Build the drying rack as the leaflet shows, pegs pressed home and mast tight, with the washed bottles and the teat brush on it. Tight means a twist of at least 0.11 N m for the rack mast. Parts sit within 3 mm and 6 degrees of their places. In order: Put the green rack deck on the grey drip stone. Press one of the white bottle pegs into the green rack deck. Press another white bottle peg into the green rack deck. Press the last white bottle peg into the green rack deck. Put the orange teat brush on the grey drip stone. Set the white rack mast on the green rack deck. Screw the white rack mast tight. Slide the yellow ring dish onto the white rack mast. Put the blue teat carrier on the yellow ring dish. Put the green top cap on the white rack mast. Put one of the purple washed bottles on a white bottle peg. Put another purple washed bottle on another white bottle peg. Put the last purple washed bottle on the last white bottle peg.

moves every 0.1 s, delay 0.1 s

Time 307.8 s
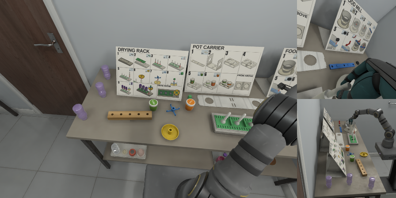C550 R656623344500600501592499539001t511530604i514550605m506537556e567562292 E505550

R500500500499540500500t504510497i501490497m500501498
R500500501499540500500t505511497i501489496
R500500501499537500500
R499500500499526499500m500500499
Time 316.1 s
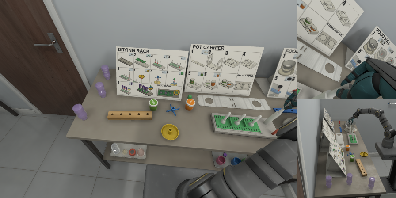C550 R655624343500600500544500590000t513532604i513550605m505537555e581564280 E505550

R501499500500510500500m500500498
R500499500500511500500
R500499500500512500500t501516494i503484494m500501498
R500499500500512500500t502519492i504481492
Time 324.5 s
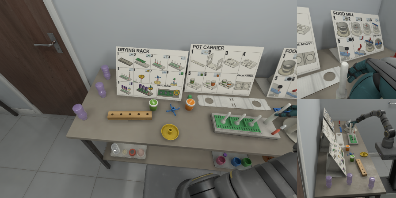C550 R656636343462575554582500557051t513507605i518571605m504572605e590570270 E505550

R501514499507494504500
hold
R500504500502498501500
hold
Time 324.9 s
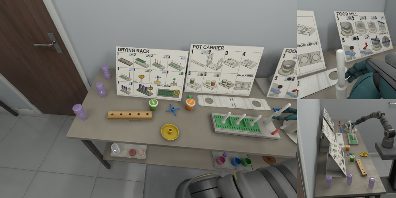C550 R656639343458571556579500561051t513507605i518571605m504572605e593574269 E505550

hold
hold
R499501501
R498502501
hold
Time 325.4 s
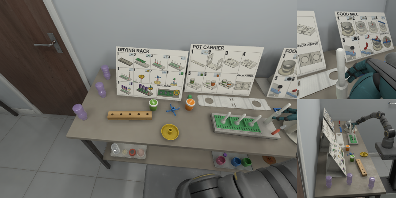C550 R656639343458571556579499561051t513507605i518571605m504572605e594575269 E505550

R499501501
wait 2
Rt500504500i500495500m500495500
hold
Rt500504500i500495500m500495500
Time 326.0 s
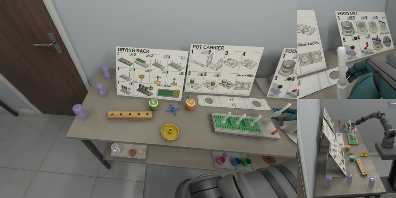C550 R656639343458571556579499561047t513509605i518569605m504569605e594575269 E505550

Rt500504500i500495500m500495500
Rt500504500i500495500m500495500
Rt500504500i500495500m500495500
Rt500504500i500495500m500495500
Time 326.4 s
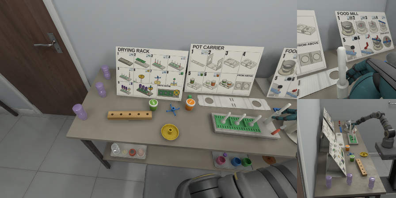C550 R656639343458571556579499561037t513514605i517563605m504563605e594575269 E505550

Rt500504500i500495500m500495500
Rt500504500i500495500m500495500
Rt500505500i500495500m500495500
Rt500505500i500495500m500495500
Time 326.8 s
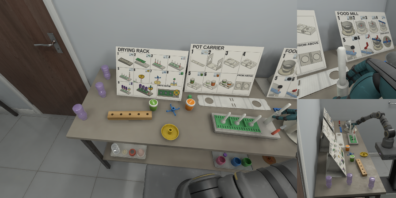C550 R656639343458571556579499561026t513518605i517557605m504557605e594575269 E505550

Rt500505500i500495500m499500500
Rt500505500i500500499m500501500
Rt500505500i500501500
Rt500505500
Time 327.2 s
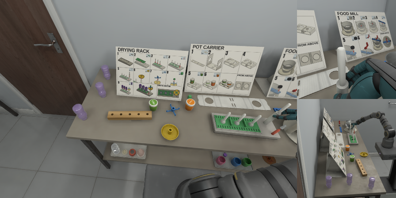C550 R656639343458571556579499561019t513524605i518555605m503557606e594575269 E505550

Rt500501500i500499500m500499500
Rt501512496i500490497m500494498
Rt502523490i499483493m500490496
Rt503530485i499479491m500488495
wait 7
R500500500500502501500
R500500500500504501500
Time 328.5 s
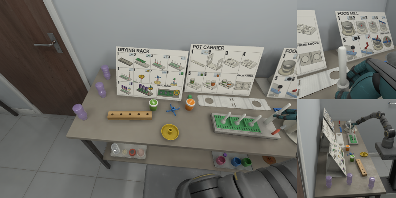C550 R656639343458571556579499561014t513527604i517554605m503555605e594575269 E505550

R500500499500506500500
R500500499500506500500
R500500499500506500500
R500499500500506500500
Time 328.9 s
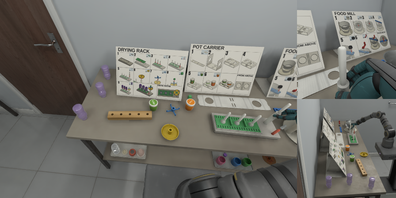C550 R656639343461571558583500556014t512527604i517554605m503555605e592573268 E505550

R500499499500506500500
R500500499500506500500
hold
R500500499500504500500
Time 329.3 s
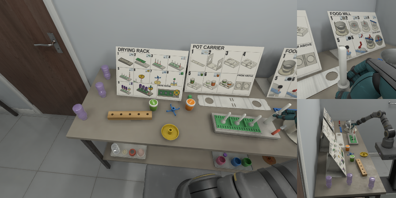C550 R656639343465571561586499550014t512527604i517553605m503555605e591571268 E505550

hold
R501500499499503500500
hold
R501500499500502500500
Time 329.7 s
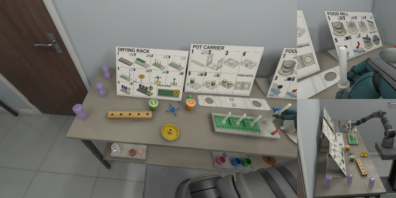C550 R656639343467571562588500548014t512528604i518553605m503555605e590570268 E505550

R501500499500502500500
R501500499500503500500
hold
R501500499500502500500
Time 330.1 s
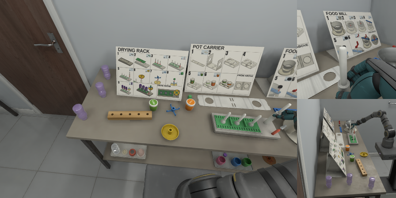C550 R656639343468571563589500546014t512528604i518553605m503556605e590569267 E505550

R501500499500502500500
R501500499500503500500t506528487i499480492m501488495
hold
R501500499500503500500
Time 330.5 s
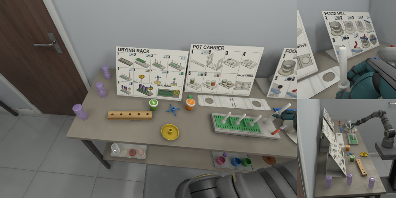C550 R656639343470571563590500543014t512528604i517553605m503556605e590569267 E505550

hold
R501500499500502500500
R501500499500502500500
R501500499500503500500
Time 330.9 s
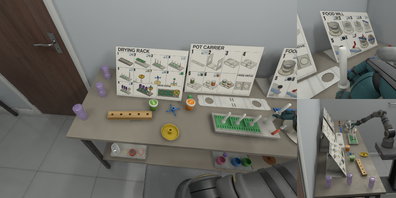C550 R656639343471571564591499542014t512528604i516553605m503555605e589568267 E505550

hold
R501500499499503500500
hold
R501500499500503500500
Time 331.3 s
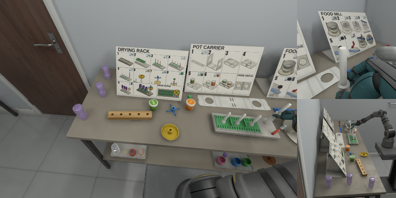C550 R656639343473571565592500539014t512527604i516553605m503555605e589568267 E505550

hold
R501500498500502500500
R501500498500502500500
R500500499499503500500
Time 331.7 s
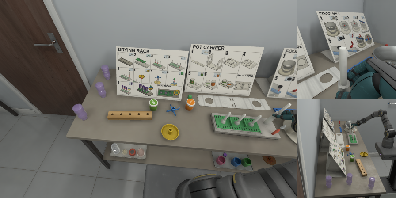C550 R656639343474571565593499538014t512528604i516553605m503555605e589567266 E505550

hold
R500500499500503500500
hold
R501500498500503501500
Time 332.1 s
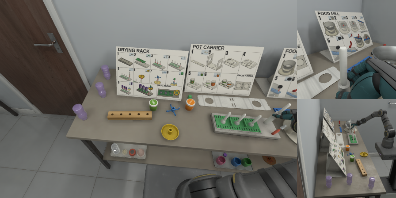C550 R656639343476571566594499535014t512528604i516553605m503556605e588567266 E505550

hold
R501500498500503500500
R500500500500499500500
hold
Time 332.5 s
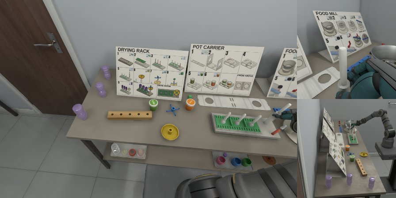C550 R656639343477571566594500533014t512528604i516553605m503556605e588567266 E505550

R500500500500499500500
hold
hold
hold
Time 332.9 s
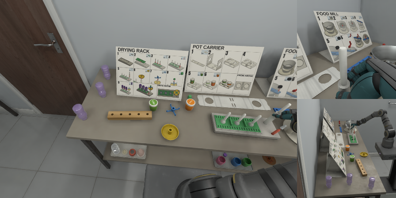C550 R656639344476571566594500535014t512528604i516553605m503556605e588567266 E505550

hold
hold
Rt507528487i500480491
hold
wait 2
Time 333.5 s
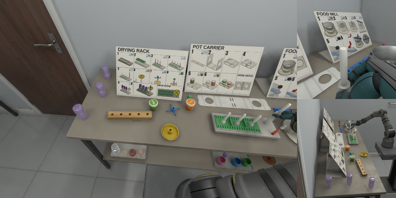C550 R656639344476571566594499535014t512527604i514553605m503555605e588567266 E505550

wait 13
R500500500500500500500
hold
hold
Ri502479491
R500500500500500500500
hold
hold
hold
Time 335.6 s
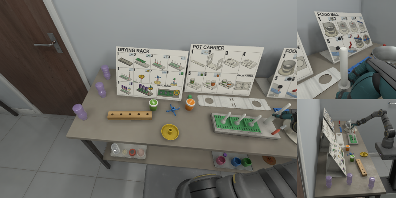C550 R656639344476571566594499535015t512527604i515553605m503555605e588567266 E505550

Rt506525489m501490496
Rt503512496i502491497m500495498
Rt500499500i500501500m500501500
hold
Rt500499500i499502500m500502500
Rt500499500i499502500m500502500
Rt500497500i499503500m500504500
Rt501488500i501510500m500509500
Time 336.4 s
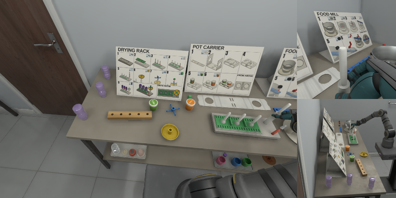C550 R656639344476571566594499535021t512524604i514557605m503559605e588567266 E505550

Rt501484500i502515500m501514500
Ri503510500m501510500
Rt500493500m501504500
Ri502501500
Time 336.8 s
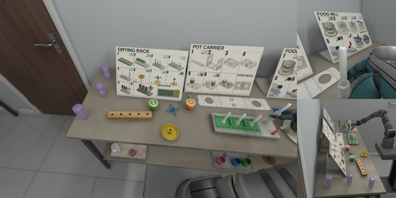C550 R656639344476571566594499535049t512509604i517570605m504571605e588567266 E505550

hold
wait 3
R500494500499500500500
R500488498498499500500
R501479497497498499500
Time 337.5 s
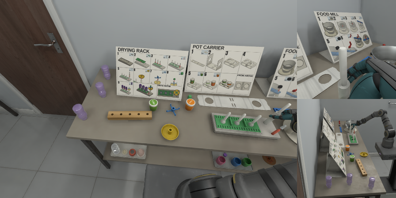C550 R656638344476571566594499535049t512508604i518570605m504570605e587566267 E505550

R501472496497497499500
R502462496495495499500
R502454496494493498500
R499447498492491497500
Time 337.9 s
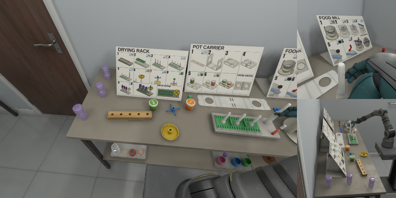C550 R656628342474574562592500539049t512508604i518570605m504570605e582562269 E505550

R493446500492489496500
R481458504493486496500
R468474507494484496500
R455490509496482497500
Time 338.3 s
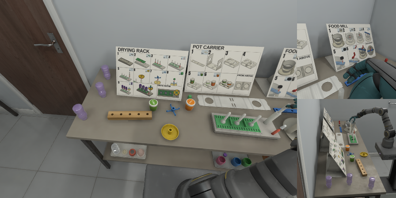C550 R653612342470581551586500551049t512508604i518570605m504570605e577558270 E505550

R447499510497482498500
R444503511498482498500
R443504511498482498500
R443504512498482498500
